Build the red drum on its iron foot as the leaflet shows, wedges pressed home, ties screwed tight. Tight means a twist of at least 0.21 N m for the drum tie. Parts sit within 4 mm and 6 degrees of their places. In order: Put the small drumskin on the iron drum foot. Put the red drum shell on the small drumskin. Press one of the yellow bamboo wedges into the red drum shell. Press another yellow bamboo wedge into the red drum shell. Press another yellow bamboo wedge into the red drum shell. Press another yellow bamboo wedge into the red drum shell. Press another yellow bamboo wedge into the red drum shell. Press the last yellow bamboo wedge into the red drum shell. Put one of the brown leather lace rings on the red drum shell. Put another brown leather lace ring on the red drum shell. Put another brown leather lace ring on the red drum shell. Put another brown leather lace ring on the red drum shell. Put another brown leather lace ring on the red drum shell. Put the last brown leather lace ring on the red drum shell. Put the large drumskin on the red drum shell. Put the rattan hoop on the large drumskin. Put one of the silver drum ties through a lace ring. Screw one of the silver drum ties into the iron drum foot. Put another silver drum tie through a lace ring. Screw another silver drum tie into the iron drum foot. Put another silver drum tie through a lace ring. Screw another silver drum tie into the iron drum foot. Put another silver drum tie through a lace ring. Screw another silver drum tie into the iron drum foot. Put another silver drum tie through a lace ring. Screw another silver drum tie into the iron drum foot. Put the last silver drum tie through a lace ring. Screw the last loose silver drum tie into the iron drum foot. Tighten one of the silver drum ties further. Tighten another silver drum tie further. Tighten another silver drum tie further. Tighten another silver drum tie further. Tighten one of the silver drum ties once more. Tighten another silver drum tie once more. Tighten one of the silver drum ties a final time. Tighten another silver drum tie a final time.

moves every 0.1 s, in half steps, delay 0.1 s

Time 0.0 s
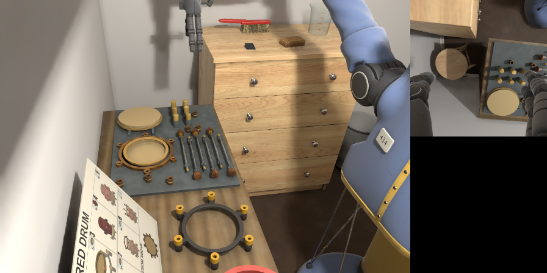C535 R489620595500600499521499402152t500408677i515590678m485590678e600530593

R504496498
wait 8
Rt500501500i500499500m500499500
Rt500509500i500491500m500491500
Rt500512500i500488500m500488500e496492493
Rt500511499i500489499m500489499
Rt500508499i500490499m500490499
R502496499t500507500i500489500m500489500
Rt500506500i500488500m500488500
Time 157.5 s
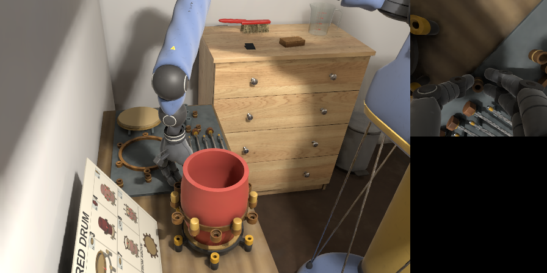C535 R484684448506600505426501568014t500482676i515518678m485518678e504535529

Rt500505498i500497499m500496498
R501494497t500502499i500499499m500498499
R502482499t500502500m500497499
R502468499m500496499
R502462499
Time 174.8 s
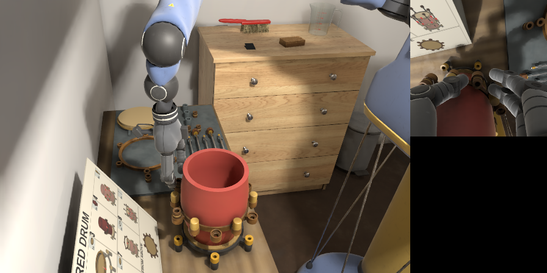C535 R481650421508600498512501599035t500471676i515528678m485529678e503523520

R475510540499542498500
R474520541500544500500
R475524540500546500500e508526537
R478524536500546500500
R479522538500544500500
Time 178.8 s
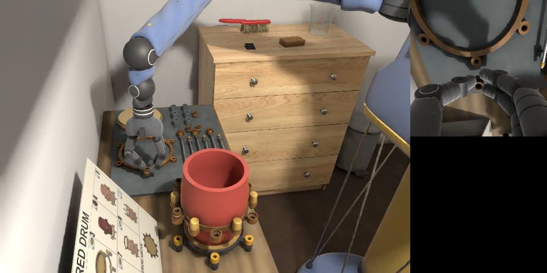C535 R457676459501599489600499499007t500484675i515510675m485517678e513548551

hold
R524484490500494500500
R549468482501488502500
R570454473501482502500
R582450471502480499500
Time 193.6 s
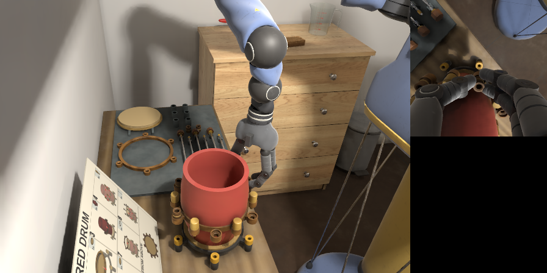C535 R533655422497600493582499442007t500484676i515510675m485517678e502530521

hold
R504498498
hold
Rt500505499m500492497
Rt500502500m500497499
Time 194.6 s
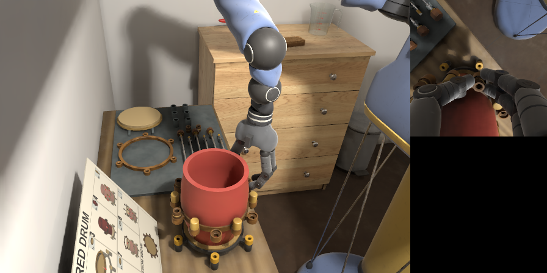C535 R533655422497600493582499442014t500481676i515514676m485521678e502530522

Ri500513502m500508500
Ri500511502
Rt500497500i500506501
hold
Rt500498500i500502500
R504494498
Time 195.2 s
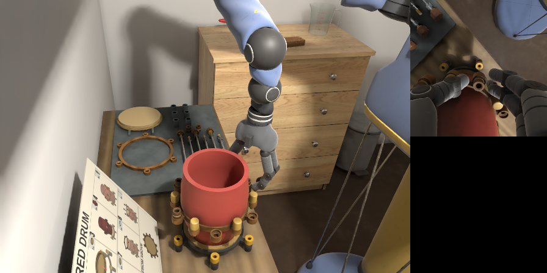C535 R533655422497600493582499442034t500471676i515527678m485529678e502530521

R506474504t500498500
R507454514500498500500
R497462547500492500500e525476570
R481484577500488500500e537492611
R471502598499486498500t500501500e550506634
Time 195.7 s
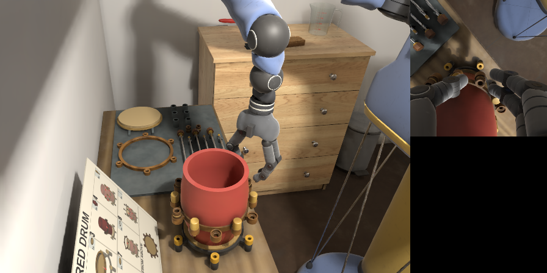C535 R533648429497600493584499445037t500470676i515528678m485529678e507525535

R465510603500484500500
R465512603502482499500
R466510601503484501500
R466512601501484502500e573516616
R466514601501484502500
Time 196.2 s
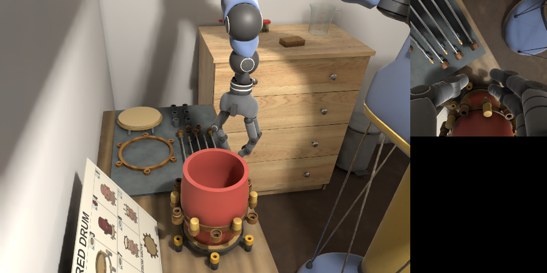C535 R523651457498600492591498459036t500470676i515528678m485529678e524529567

R467516602501484502500
R466518601501484502500
R464520601503484501500e576522582
R464522601503484501500e571514569
R465524599501484502500
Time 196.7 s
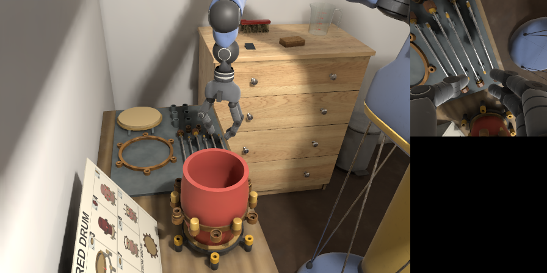C535 R513657485499600492596499473036t500470676i515528678m485529678e545535591

R467526598501484502500
R468528600501484502500
R468528600501484502500e560518543
R467528598501486502500e555514537
R466528596503486501500e545514531
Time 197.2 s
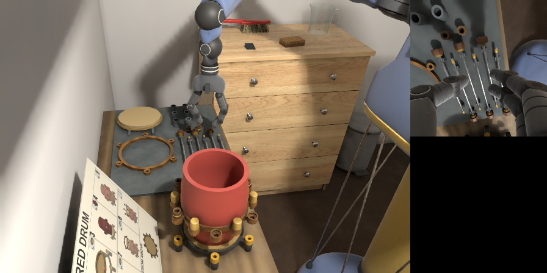C535 R504665513500600491599499489036t500470676i515528678m485529678e562540604

R470532590503486501500e538520526
R473536579501486502500e526514516
R485542550e513520507
R496536518e504524503
R503522501e500520500
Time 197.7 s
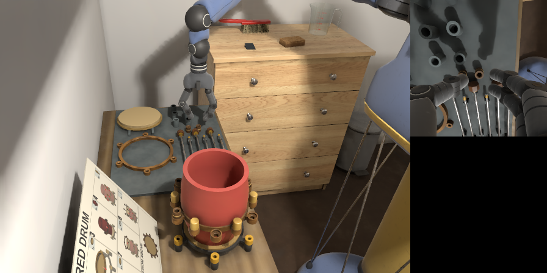C535 R497676533501600491600499499036t500470676i515528678m485529678e568545608

R501504497e501510502
hold
hold
R504510498t500504500i500496500m500495500
R503522496502500499500t500511500i500488500m500487500
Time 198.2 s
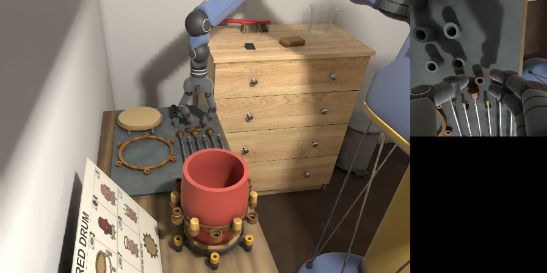C535 R497678533500600491600500498035t500471676i515528678m485529678e567546608

R504526495t500511500
R503522496t500501500i500499500m500498500
R504512500t500504499i500497499m500496499
Rt500501500i500499500m500498500
Rt500505499i500495499m500495499
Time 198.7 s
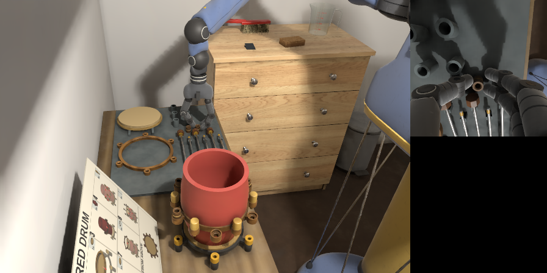C535 R498684532501600492600499499016t500480676i515519678m485518678e565547606

Rt500507498i500494499m500493498
Rt500509497i500493498m500492497
hold
R502482499i500496499m500491497
R502466499
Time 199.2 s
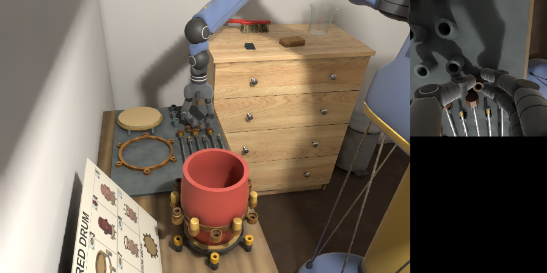C535 R498684532501600492600499499008t500484676i515511676m485517678e566547607

R501460497t500507498m500490497
R503466496
R501478497
hold
Rt500505498m500491497
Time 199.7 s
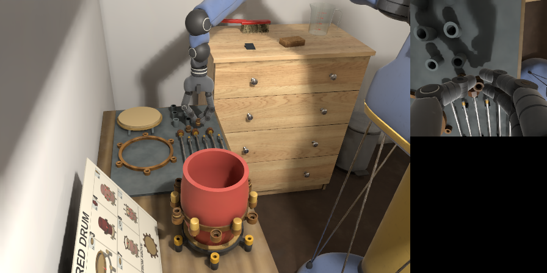C535 R497676532501600492600499499007t500484676i515510676m485517679e568546608

Ri500501500
R506496495t500504499m500492498
R514486475500508500500i500501501
R523476452500516500500t500503499i500501501m500491497
R532466430502522499500m500492497e478490487
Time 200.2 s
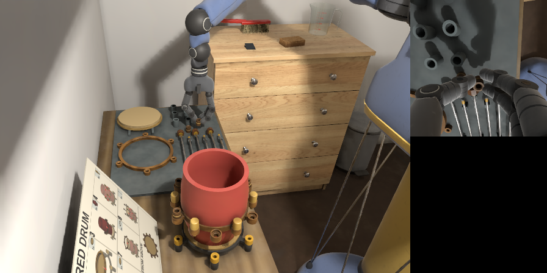C535 R499675529501600492600499495008t500484676i515511676m485517679e567546607

R538460416500528500500i500501500m500493497e473486482
R539456410500532500500t500503499i500502500m500494498
R541456409500532500500
R541456409499532498500
R543458408499530498500e450482463
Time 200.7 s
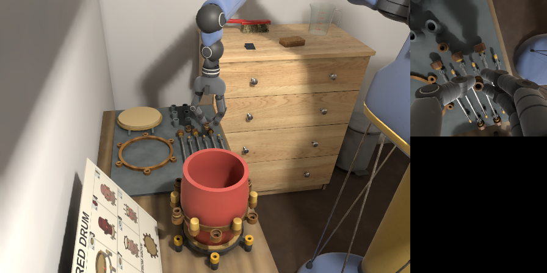C535 R508665506498600493595500468009t500483677i515513677m485517679e557542601

R543458408499530498500t500504498i500499500m500493497e448482459
R540458407500532500500e443478455
R542460411500532500500e441484447
R541456409499530498500t500505498i500498499m500492497e438476440
R543460408499530498500t500507498e436476436
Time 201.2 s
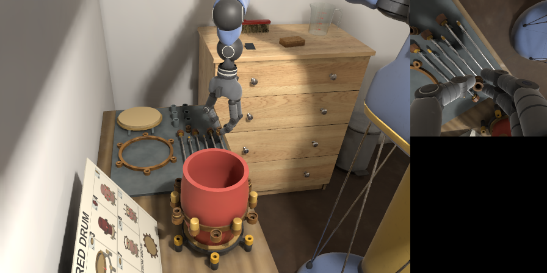C535 R519654482496600494581500442009t500483676i515512677m485516678e539536586

R540458407499532498500i500498499m500491497e434472424
R540464407499532498500e434474415
R538466404500532500500e431474405
R539472401500532500500t500505498m500492497e431476396
R541478400499532498500i500500501e436480389
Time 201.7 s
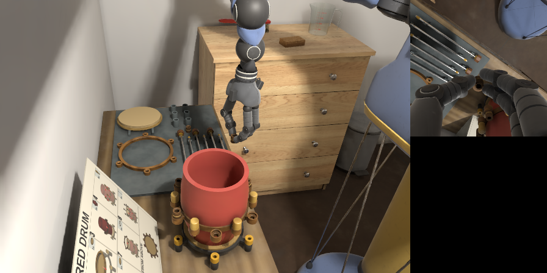C535 R529644457494600495561499421007t500484676i515510676m485517679e519527558

R537484400499534498500t500504498e442482382
R536488399500534500500i500501501m500493498e444486374
R534494395500534500500i500501500e450492371
R534496395497534499500t500504499e462496373
R533498398497534499500i500501500
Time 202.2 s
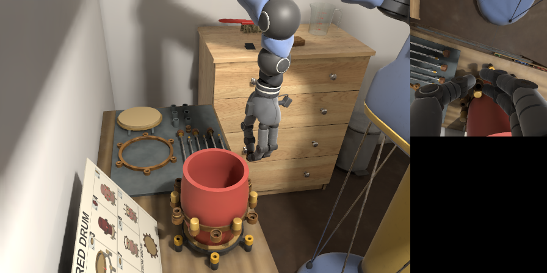C535 R538642429494600497533500406008t500483676i515511677m485517679e503522521

R533498398500534500500m500492497
R531498399500532500500e483494374
R529500398498532501500m500493497e496460374
R516504400498532501500t500504499m500494498e513426372
R501510405498528501500e516448391
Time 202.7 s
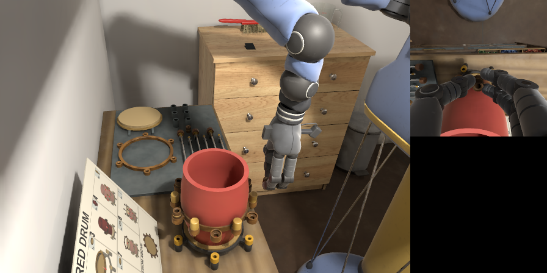C535 R545642402493600500502500400009t500483677i515512677m485516678e501513482

R473524435497518499500e503502453
R450536472t500503498i500501500
R449536501
R466530513498500501500
R486516507t500504499m500493498
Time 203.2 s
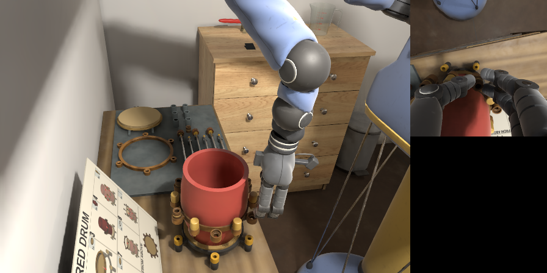C535 R536650391494600500491499400009t500483676i515512677m485516679e500517479

Rt500507498i500497499m500491497
Rt500508497m500490496
hold
R501500502t500506498i500499500m500492497
R501504502
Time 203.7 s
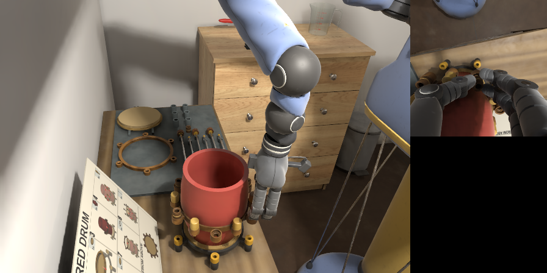C535 R535652392493600500491499400007t500484676i515510676m485516678e500518479

R504508503t500505498i500501500
R503512501
R502512499t500504498m500493497
hold
R504500498t500505498m500492497
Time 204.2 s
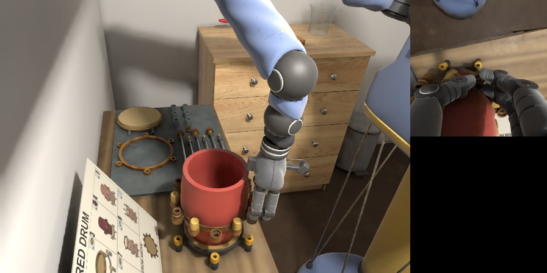C535 R535654392493600500491499400008t500483676i515511676m485516678e499520479

Rt500507498i500499500m500490497
Rt500508498i500498500
Rt500506498m500492497
Rt500502499i500500499m500497499
Rt500499500i500502500m500500499
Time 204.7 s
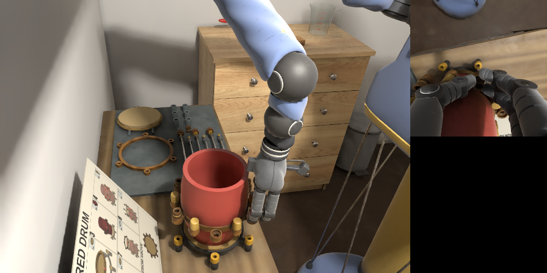C535 R535655392493600500491499400007t500484676i515509676m485517679e499520479

Rt500497500i500504501m500502500
Rt500496500i500505501m500503500
Rt500495500i500506501m500504500
Rt500490500i500513501m500510500
Ri500513501
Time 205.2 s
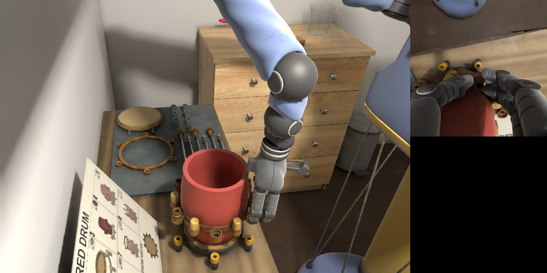C535 R535655392493600500491499400021t500477676i515517677m485523679e499520479

Rt500494500m500506499
Rt500497500i500506501
R504494498
R508476498
R516456496e507468501
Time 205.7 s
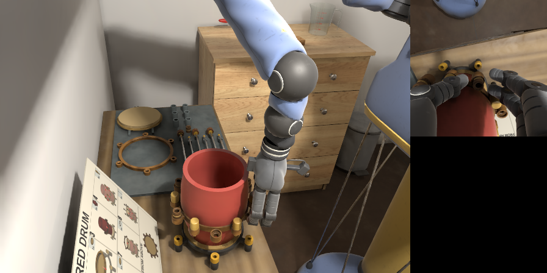C535 R536653392493600500491499400035t500470676i515528678m485528678e499519479

R542450503e509460495
R567454517e510466493
R574466543502492499500
R559474567502484499500
R529484588502476499500
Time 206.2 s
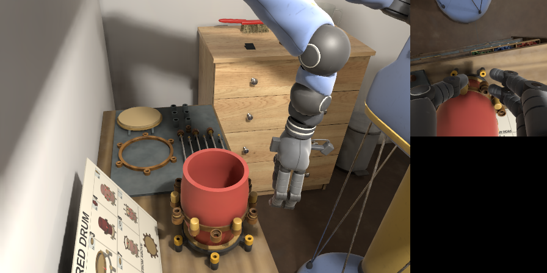C535 R550642401493600499497499400036t500470676i515528678m485528678e501510481

R499492599502468499500e501496616
R479496603502464499500e507500640
R471496600502464499500e515504652
R468496600500464500500e527512657
R467498598500464500500e536514659
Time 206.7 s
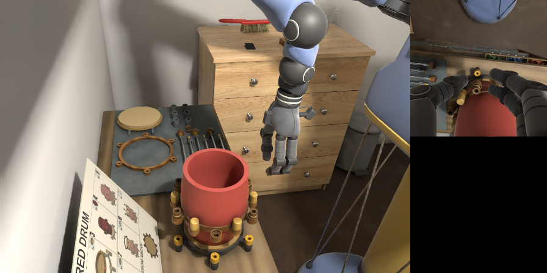C535 R545641428494600496529498404036t500470676i515528678m485528678e505510517

R465500599503464501500e543516658
R465500599503462501500e553520657
R462504596503464501500e561524653
R459510595503464501500e568532645
R455514593501464502500e575536633
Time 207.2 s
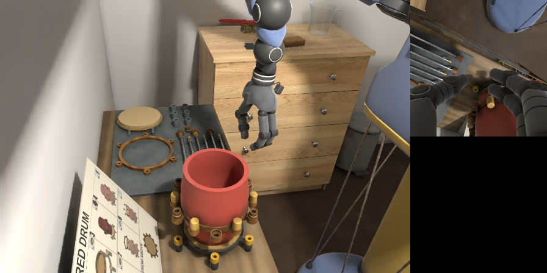C535 R534643455495600494559498420036t500470676i515528678m485528678e520516557

R454518591501464502500e578536626
R451522588501466502500e577538611
R448528587503466501500e572540598
R446530584503466501500e568538584
R445532582501466502500e565534570
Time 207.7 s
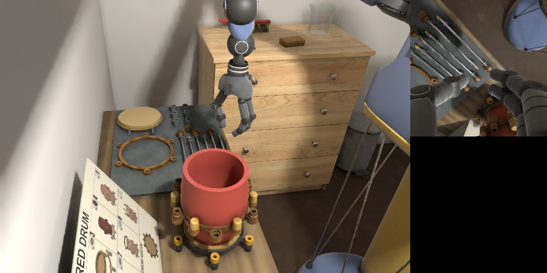C535 R521650480497600492582498443036t500470676i515528678m485528678e540525584

R445532582501466502500
R445532582501466502500
R447532581501466502500e552546550
R444532580501466502500e547546543
R445532582501468502500e540530534
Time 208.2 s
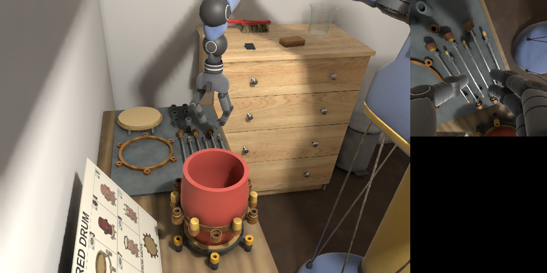C535 R505660503500600491596498472036t500470676i515528678m485528678e554535598

R445532582502468504500e530516523
R447532581502466504500
R446532579501466502500
R452534574501470502500e515530512
R459536564501474502500e508532507
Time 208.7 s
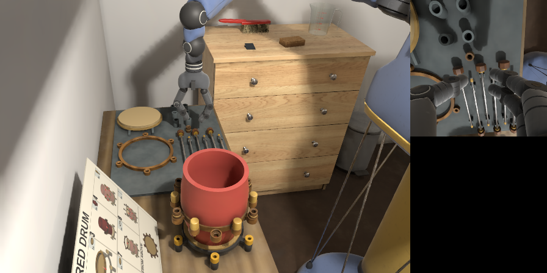C535 R491669525502600491600499502036t500470676i515528678m485528678e560540602

R476540541501484502500e501522502
R489536514502494504500
R500522500
R503506496501500502500
hold
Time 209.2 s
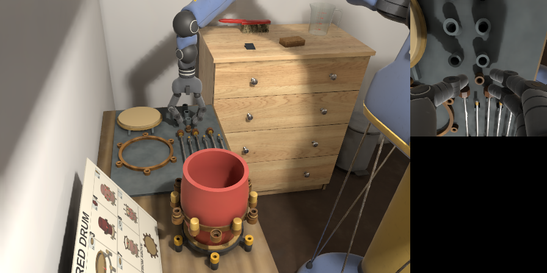C535 R487678531501600492600499510036t500470676i515528678m485528678e559543602

hold
R502510499t500502500i500497500m500498500
R501522497t500511500i500489500m500490500
R501526497t500512500i500488500m500489500
R502522499t500511500i500490500m500489500
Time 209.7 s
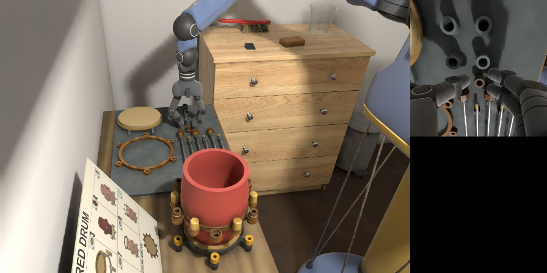C535 R487682530501600492600499509020t500478677i515520678m485521678e557545601

R504512498t500502499i500497499m500498499
Rt500502500i500497500m500498500
Rt500503499i500498499m500498499
Rt500507498i500495499m500495499
Rt500509496i500494497m500492497
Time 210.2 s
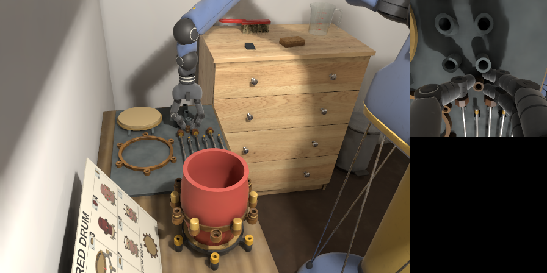C535 R487684530501600492600500509010t500483676i515514677m485518678e557546601

R502494499t500508497
R502482499m500491497
R502468499i500498500
R502462499m500490497
R502464499
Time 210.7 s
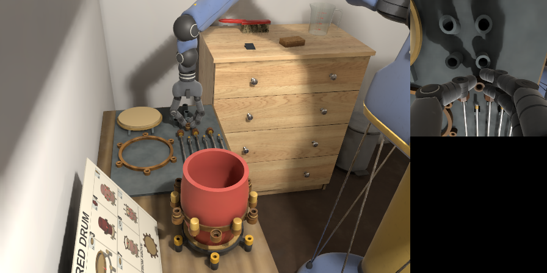C535 R487679530501600491600500509006t500485675i515510676m485518678e559544602

R502478499
Ri500498500
hold
hold
R507482474500512500500t500506498m500491497
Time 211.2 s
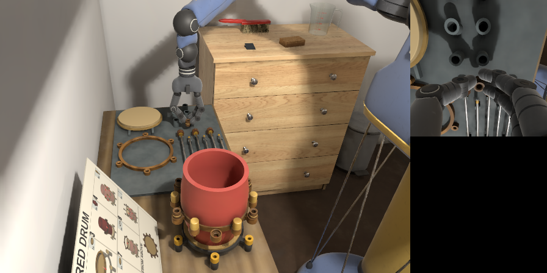C535 R487677530501600492600500509005t500485675i515508676m485518678e559544602

R511464447500526500500t500505498i500501500e486488491
R513450424500538500500m500492497e475482481
R515444411500544500500t500504499i500502500m500492498e471486479
R517442406500546500500e467484474
R520442407499548498500m500492497e461482468
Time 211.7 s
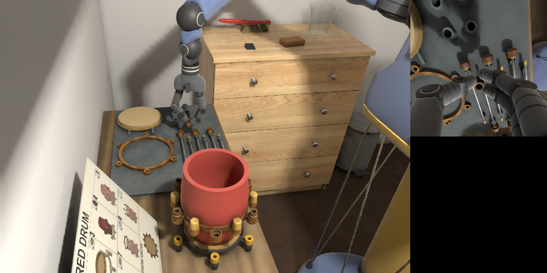C535 R490665511498600492597500475007t500484676i515509676m485518678e553540598

R517440406499548498500e457478464
R517440406499548498500m500492497e449476454
R516442404500548500500m500493498e448476450
R518440403500548500500e448470446
R519442405499548498500
